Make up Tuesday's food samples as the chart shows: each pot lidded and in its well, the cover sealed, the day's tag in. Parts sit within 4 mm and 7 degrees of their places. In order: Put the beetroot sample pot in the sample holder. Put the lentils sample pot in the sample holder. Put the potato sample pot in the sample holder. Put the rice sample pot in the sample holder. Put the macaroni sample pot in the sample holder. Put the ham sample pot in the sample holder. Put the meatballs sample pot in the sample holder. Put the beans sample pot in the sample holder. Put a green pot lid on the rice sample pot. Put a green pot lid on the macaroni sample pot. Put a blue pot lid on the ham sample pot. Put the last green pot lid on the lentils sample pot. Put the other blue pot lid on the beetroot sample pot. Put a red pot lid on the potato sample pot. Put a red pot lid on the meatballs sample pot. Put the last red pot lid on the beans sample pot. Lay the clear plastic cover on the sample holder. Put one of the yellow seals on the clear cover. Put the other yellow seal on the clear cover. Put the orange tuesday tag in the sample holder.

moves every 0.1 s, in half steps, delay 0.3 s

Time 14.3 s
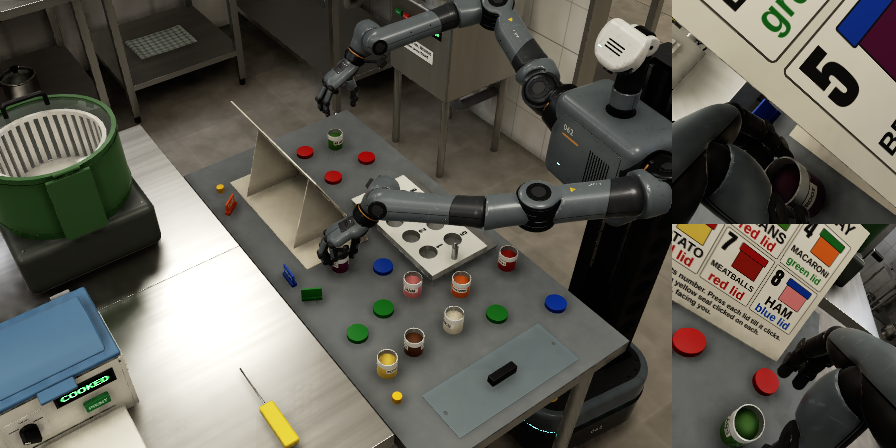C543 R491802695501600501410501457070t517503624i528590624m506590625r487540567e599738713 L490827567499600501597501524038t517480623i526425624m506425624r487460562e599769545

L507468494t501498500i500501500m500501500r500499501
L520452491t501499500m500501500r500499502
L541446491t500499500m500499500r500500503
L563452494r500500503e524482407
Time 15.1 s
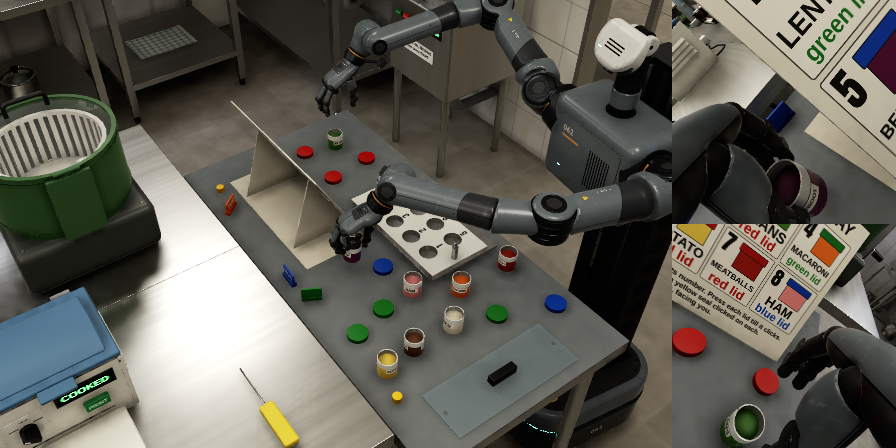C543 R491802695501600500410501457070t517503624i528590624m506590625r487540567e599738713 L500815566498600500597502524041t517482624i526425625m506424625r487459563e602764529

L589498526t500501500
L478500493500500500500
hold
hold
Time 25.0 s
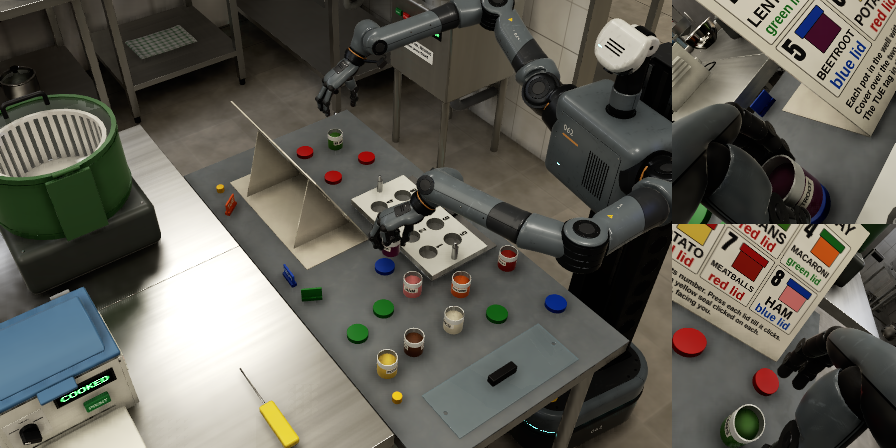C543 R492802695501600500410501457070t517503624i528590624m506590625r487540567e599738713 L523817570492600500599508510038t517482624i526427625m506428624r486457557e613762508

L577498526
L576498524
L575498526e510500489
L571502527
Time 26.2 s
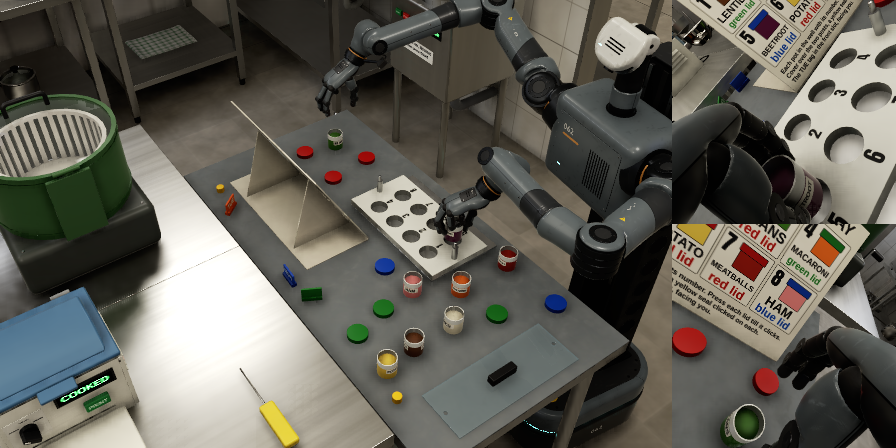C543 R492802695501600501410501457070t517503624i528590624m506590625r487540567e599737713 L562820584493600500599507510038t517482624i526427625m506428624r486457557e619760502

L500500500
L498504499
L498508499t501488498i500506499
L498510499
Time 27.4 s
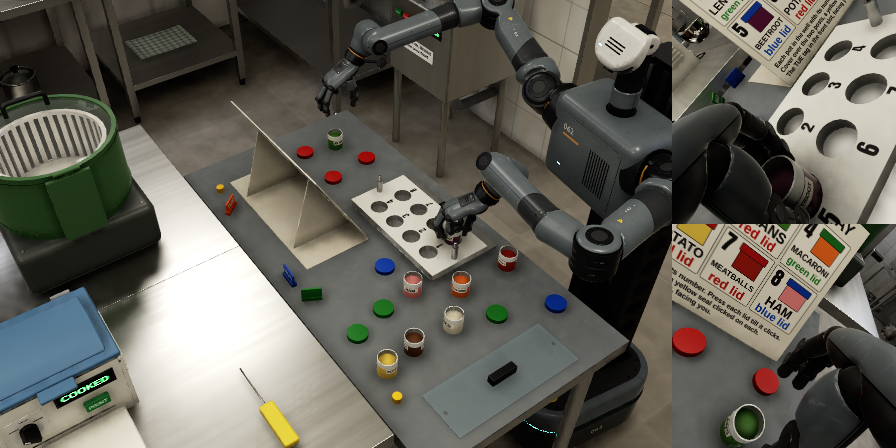C543 R492802695501600501410501457070t517503624i528590624m506590625r487540567e599737713 L562824584493600500599507510038t516482624i526427625m506428625r486457557e618762502

L500506500
L500506500
L500506500
Lt502487498
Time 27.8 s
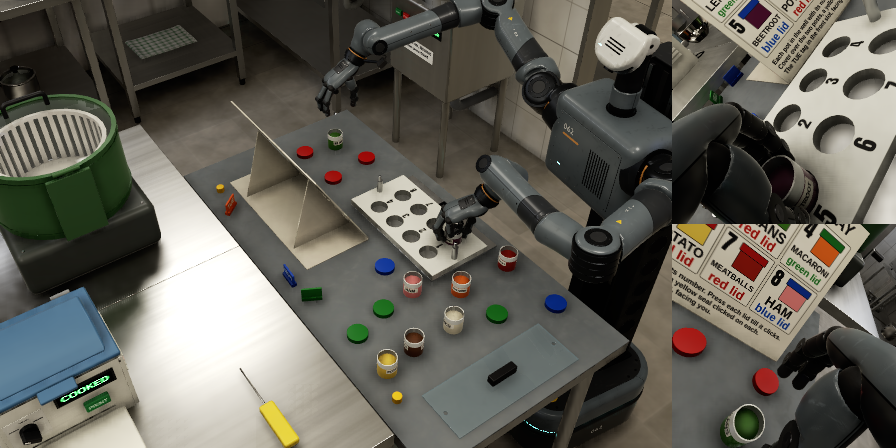C543 R492802695501600501410501457070t517503624i528590624m506590625r487540567e599737713 L562826584493600500599507510038t516482624i526427625m506428625r486457557e618763502

L500500500
hold
hold
hold
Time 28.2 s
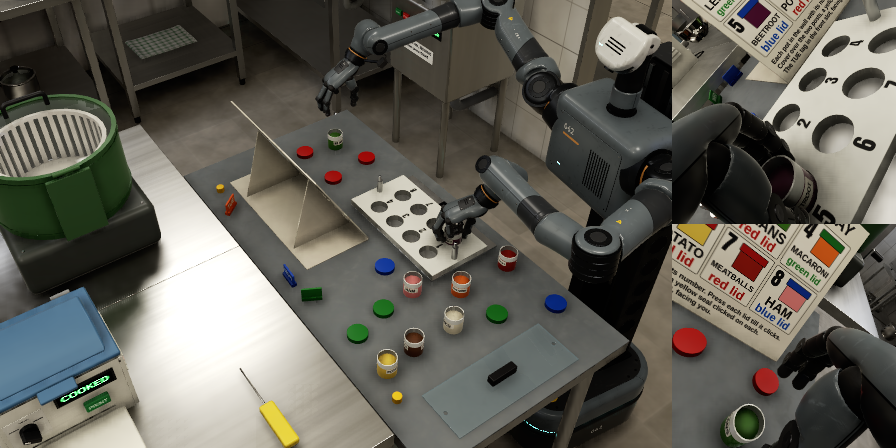C543 R492802695500600501410501457070t517503624i528590624m506590625r487540567e599737713 L562827584493600500599507510038t516482624i526427625m506428625r486457557e618763502

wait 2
Lt502488499
L502500499t501495499i500503499m500503499
Lt500501500i500499500m500499500
hold
Lt500501500i500498500m500498500
Lt500502500i500498500m500498500
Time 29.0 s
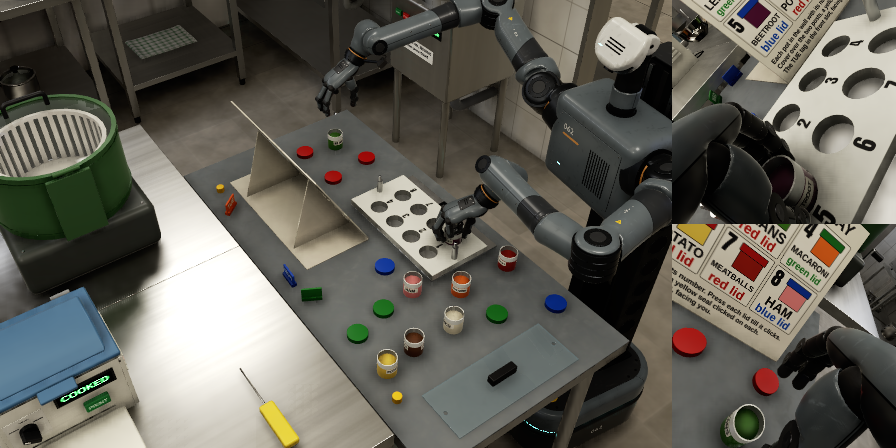C543 R492802695501600501410501457070t517503624i528590624m506590625r487540567e599737713 L562827584493600500599507510038t517482624i526427625m506428624r486457557e618763502

Lt500504500i500496500m500496500
Lt500508500i501493500m500492500r500502504
Lt500508500r500501505
Lt500507500m500496500r500501505
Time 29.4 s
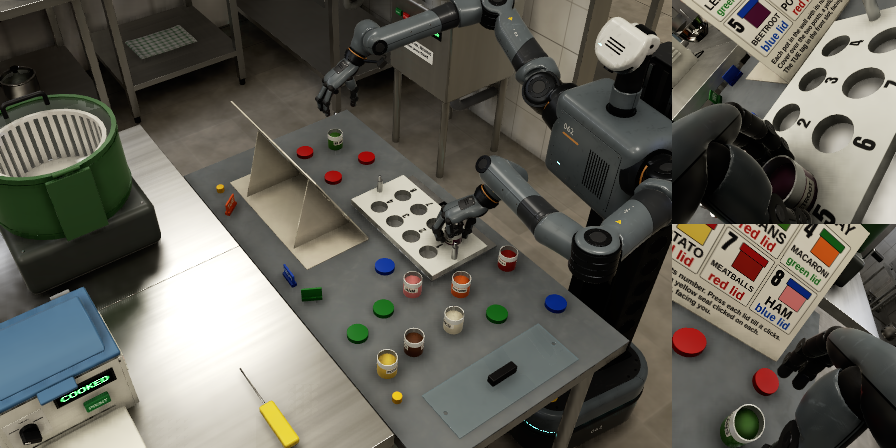C543 R492802695501600501410501457070t517503624i528590624m506590625r487540567e599737713 L562827584493600500599507510042t517484624i526425625m506425625r486457557e618763502

Lr500501506
L499484498
L499462498t500501500r500501504
L499438498t500497500
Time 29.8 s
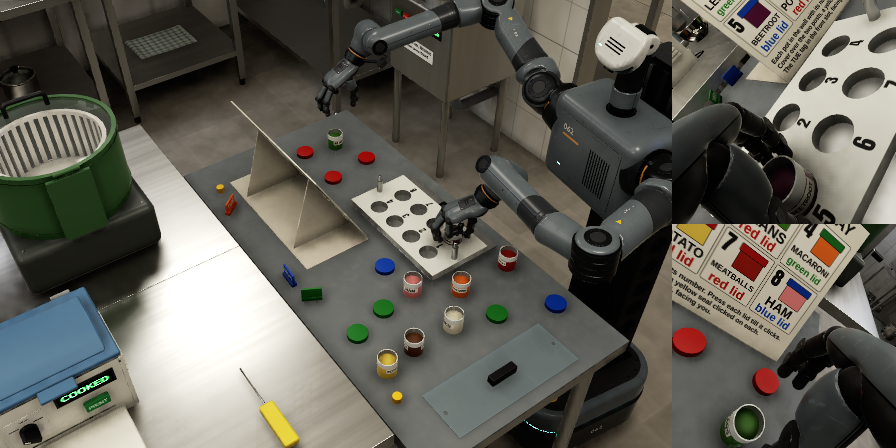C543 R492802695501600501410501457070t517503624i528590624m506590625r487540567e599737713 L562827584493600500599507510056t517491624i527418625m506418625r487458561e618763502

L499424498t500496500
L496424486500496500500t500496500
L492436469500488500500t500499500i500498500m500498500
L482460447502478499500t500503500i500496500m500496500
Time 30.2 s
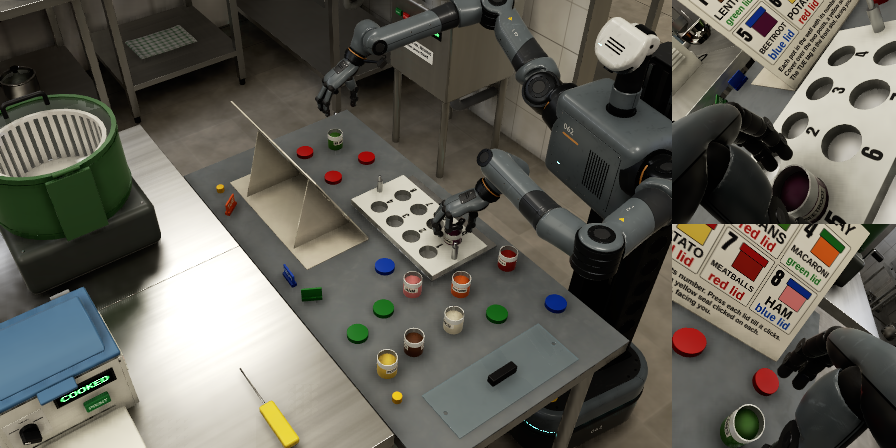C543 R491802695501600501410501457070t517503624i528590624m506590625r487540567e599737713 L562819584493600500599507510058t517493624i527418625m506418625r487460566e619759502

L471482429501470498500t500503500
L466496418501466498500
L465502414499466498500
L467502413500466500500
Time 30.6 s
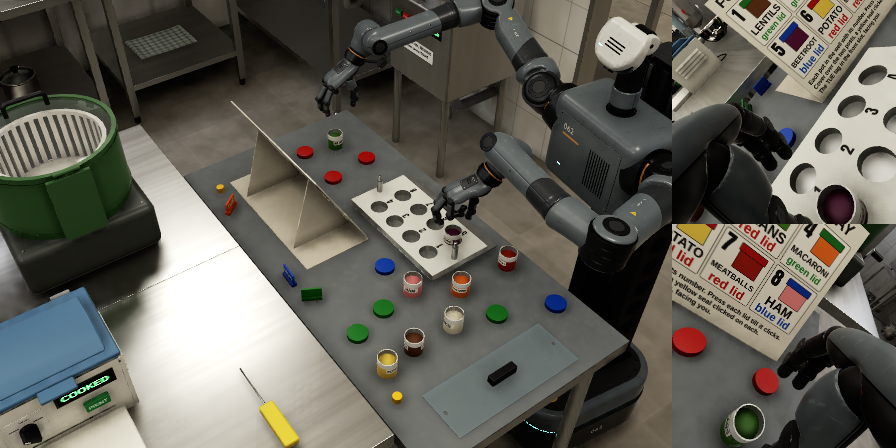C543 R492802695501600500410501457070t517503624i528590624m506590625r487540567e599737713 L560806577493600500598507519057t517490624i527416625m506416625r487460566e622753499

L467502413500466500500
L467502413502466499500
L467500413502466499500
L467500413499466498500
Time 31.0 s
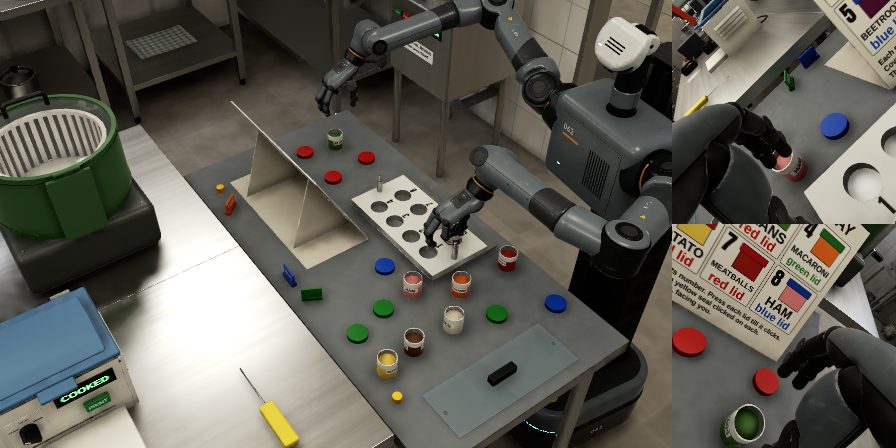C543 R491802695501600501410501457070t517503624i528590624m506590625r487540567e599737713 L552806559495600499590505543061t517492624i527414625m506414625r487460566e627753495

L467500413499466498500
L470500417500466500500
L470502417500466500500
L470504417500466500500
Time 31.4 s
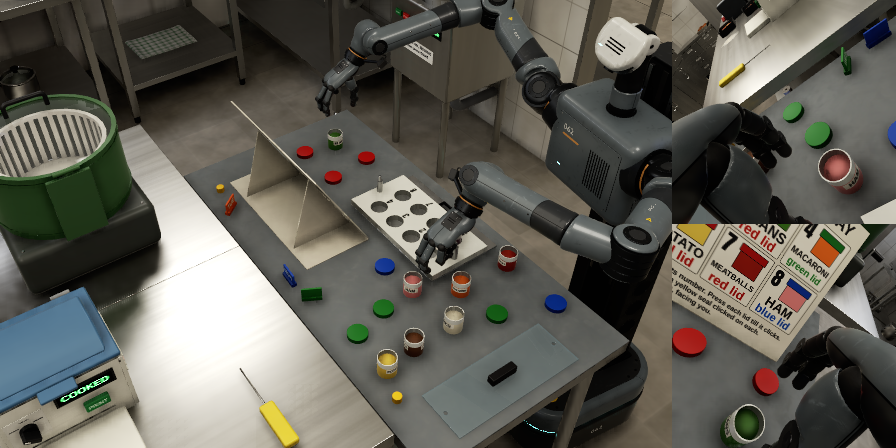C543 R492802695500600501410501457070t517503624i528590624m506590625r487540567e599737713 L545806540496600499577504564061t517492624i527414625m506414625r487460566e630753493

L469504419502468499500
L469502419501468498500
L471502419499466498500
L474520432500472500500
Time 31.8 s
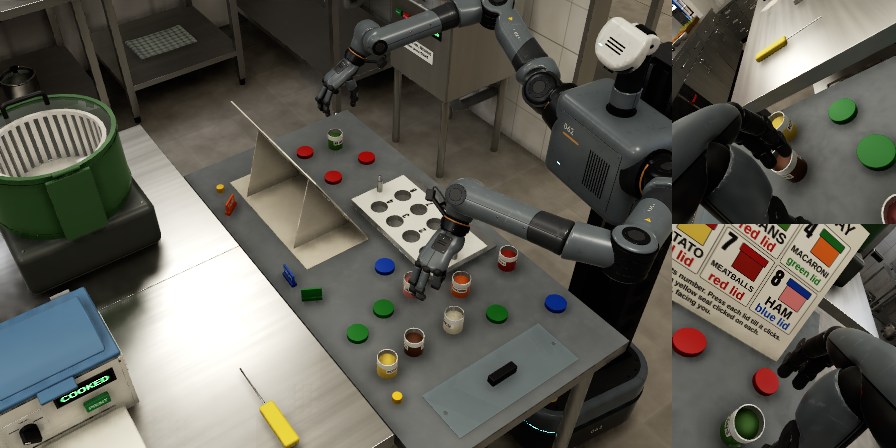C543 R492802695500600501410501457070t517503624i528590624m506590625r487540567e599737713 L539806522497600499558503582061t517492624i527414625m506414625r487460566e629754493

L481548449500480500500
L490566470
L497568488499496502500
L499560498
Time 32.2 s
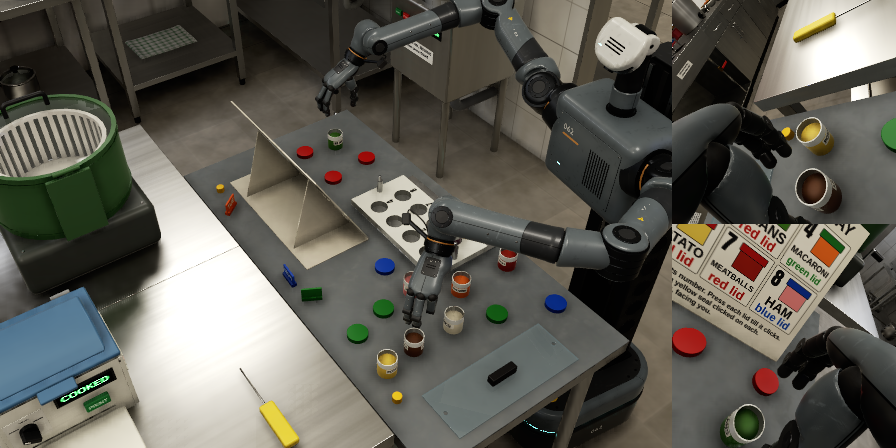C543 R491802695500600501410501457070t517503624i528590624m506590625r487540567e599737713 L532808506499600499537501593061t517492624i527414625m506414625r487460566e626755496

L501548502
L500534500
L500522500
L500514500
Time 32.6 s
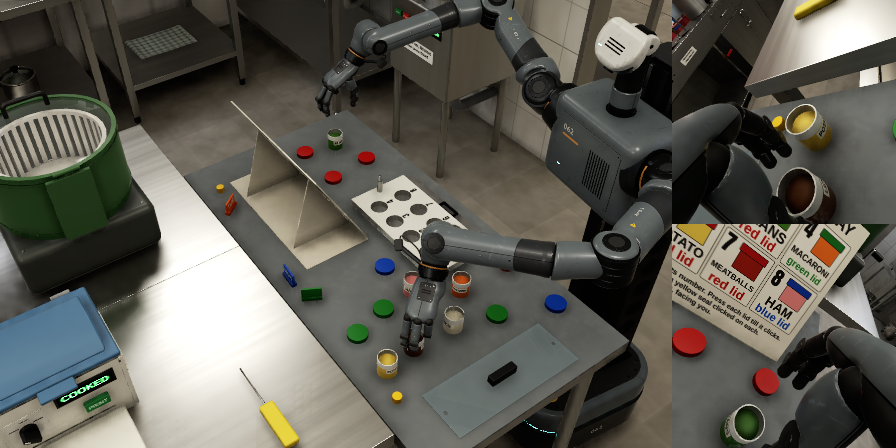C543 R491802695501600501410501457070t517503624i528590624m506590625r487540567e599737713 L531822501498600499532501595061t517492624i527414625m506414625r487460566e624761496

L500512500
hold
hold
hold
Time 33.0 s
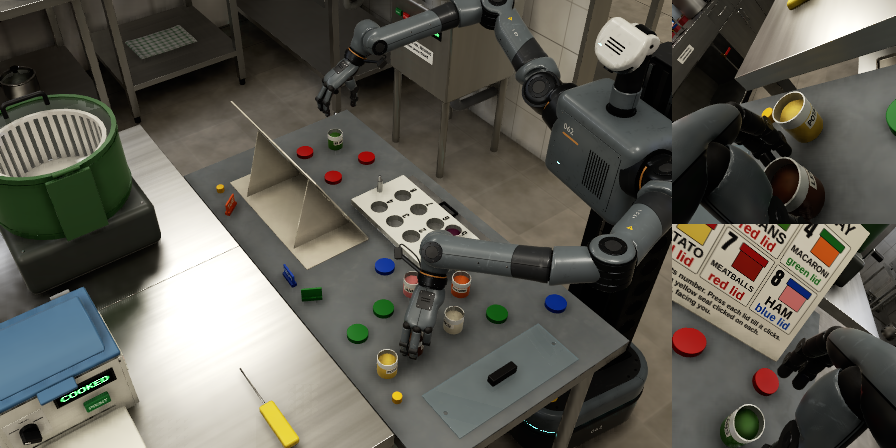C543 R491802695501600501410501457070t517503624i528590624m506590625r487540567e599737713 L531828502498600499533502594061t517492624i527414625m506414625r487460566e624764497

L500500500t500496500i500504500m500504500
Lt500490500i499509500m500510500
Lt500488500i499512500m500512500
Lt500493500i499507500m500507500
Lt500493499m500503499r500500499
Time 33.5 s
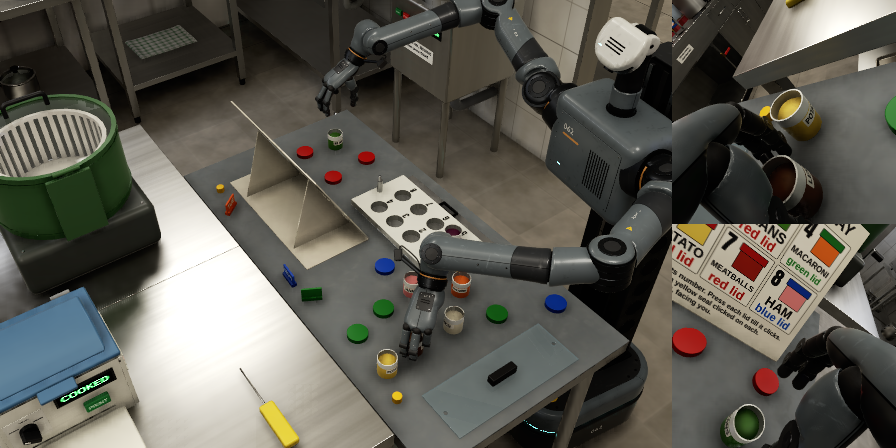C543 R492802695501600501410501457070t517503624i528590624m506590625r487540567e599737713 L531829502498600499533502594058t517491624i527416625m506416625r487460566e624764497

Lt501483497i499507499m500507498r500500497
Lt502472493i499513497m500513496
Lt503472492i499515496m500514495r500500497
Lt503472492i499517496m500516495r500500497
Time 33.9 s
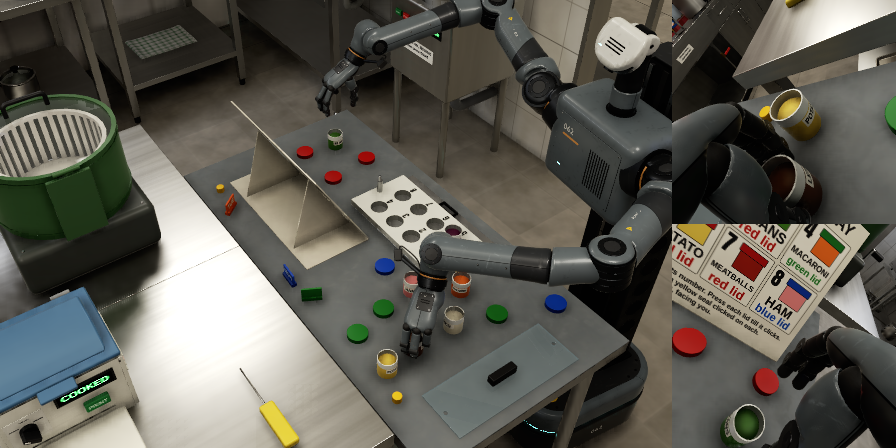C543 R492802695501600501410501457070t517503624i528590624m506590625r487540567e599737713 L531829502498600499533502594040t517481623i526424625m506425624r487460566e624764497

Lt503475493i499515497m500515496
Lt503477494i499514498m500513497r500500497
Lt502479495i499512498m500511497r500500497
Lt502481495i499510498m500510497
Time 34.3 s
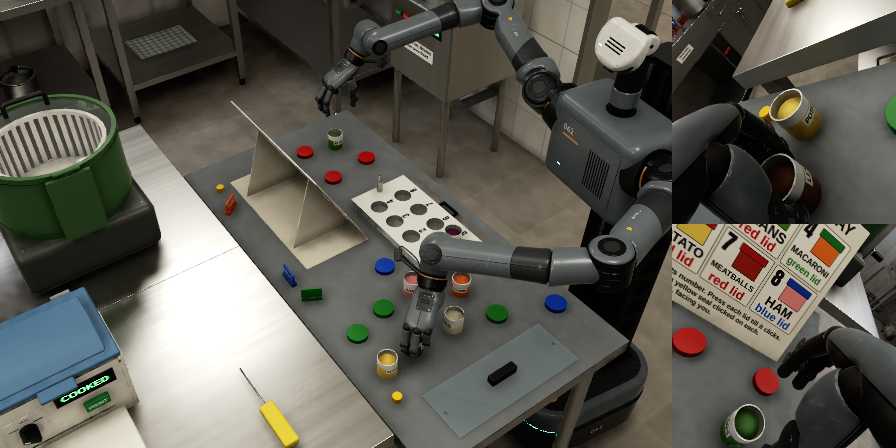C543 R491802695501600501410501457070t517503624i528590624m506590625r487540567e599737713 L531829502498600499533502594037t516479623i526426624m506426624r487460562e624764497

Lt502483496i499509498m500509498r500499498
L500496500t501486497i499508498m500507498r500499498
L502480499t501486498i499508499
L502460499r500499499
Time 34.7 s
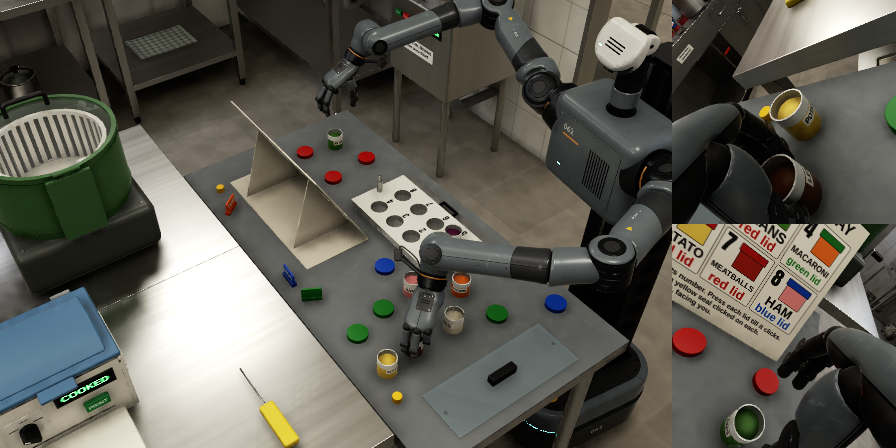C543 R491802695501600501410501457070t517503624i528590624m506590625r487540567e599737713 L531829502498600499533502594037t517480623i526426625m506426624r487460559e624764497

L502440499t502484497m500508498
L500426500r500499499
L501418504t502485497m500507498
L503422510e502474501
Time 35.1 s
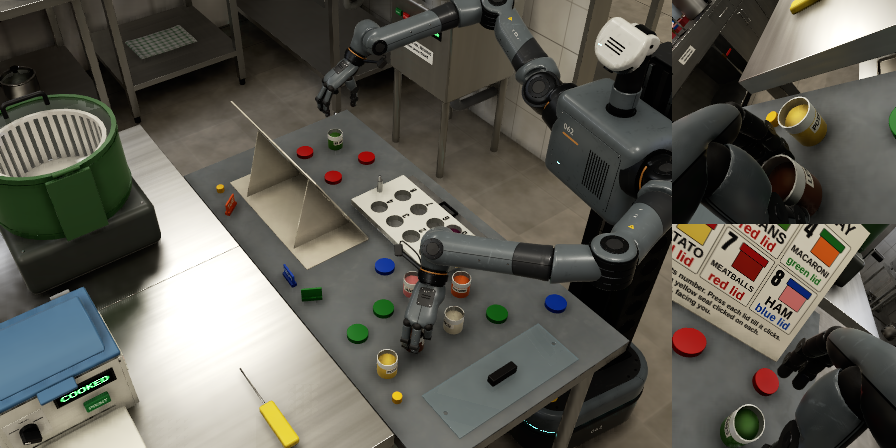C543 R491802695501600501410501457070t517503624i528590624m506590625r487540567e599737713 L531823501498600499533502595038t516481624i526426625m506426624r487458557e624762496

L509438533499502498500
L513460557499504498500
L515480575500504500500t501486497
L517494582500504500500
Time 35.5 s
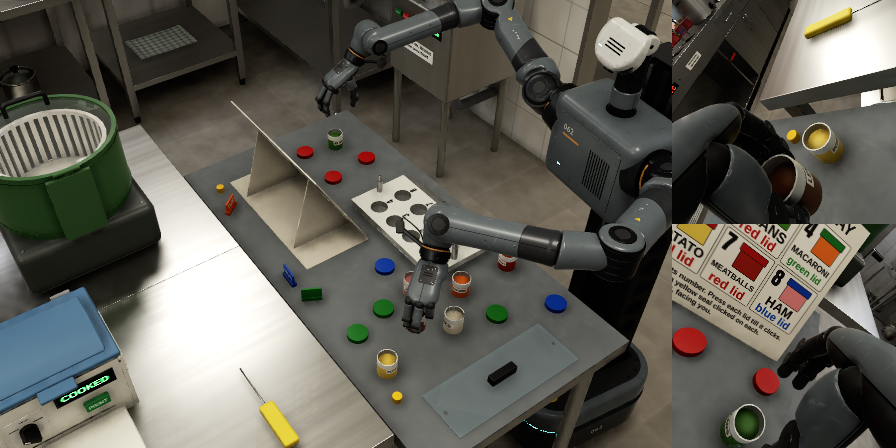C543 R492802695501600501410501457070t517503624i528590624m506590625r487540567e599738713 L531807503498600499533502594038t517480624i526426625m506426624r486458556e625756496

L518500584500504500500
L518502584500504500500t501485497
L518502584502504499500
L516500587502504499500
